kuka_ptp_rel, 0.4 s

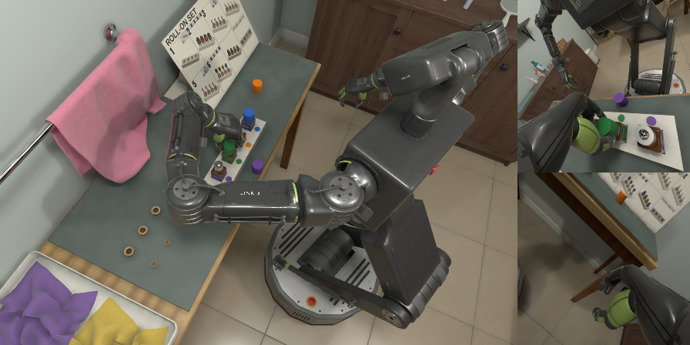R joints 31 92 -80 113 -119 9 -172, 317 -381 717, 0 0 -100, 87 49 0, 33, tips 15 23 124, 23 71 125, 6 71 125, -10 41 66, -21 39 60. L joints 90 50 -98 93 127 -78 -88, 415 187 891, 0 0 -100, 56 83 0, 18, tips 16 -24 125, 15 -68 125, 6 -45 63, -10 -43 56, -22 -41 51. Torso joints 372. Base. Camera -45 611 1836, 31 -39 -87, -71 -70 6

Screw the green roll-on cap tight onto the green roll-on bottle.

L: PTP_REL {A1 -0.85, A2 -5.28, A3 1.27, A4 -4.74, A5 -0.83, A6 -10.01, A7 -12.21}
L: GRIP(2.4)
